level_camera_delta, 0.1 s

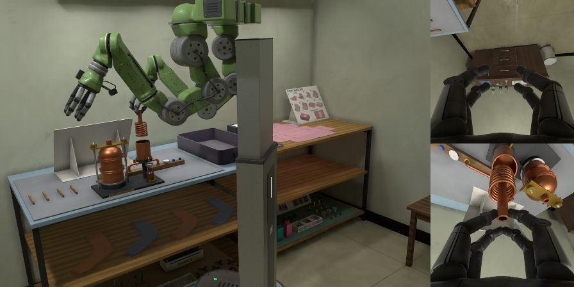R -389 314 1820, -45 86 22, -43 0 -90, 13, tips 18 -13 146, 18 16 146, -18 6 145, -18 -4 145. L -469 213 1223, -52 82 -25, 43 0 -90, 45, tips 18 31 146, 18 -31 147, -18 -31 147, -18 31 146. Base. Camera 1454, -1 26 96, 100 4 0

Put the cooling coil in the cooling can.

R501514487500495500487t500516493i500476489m500479488r500521488 L500500500500500500501t500501500i500500500m500500500r500500500
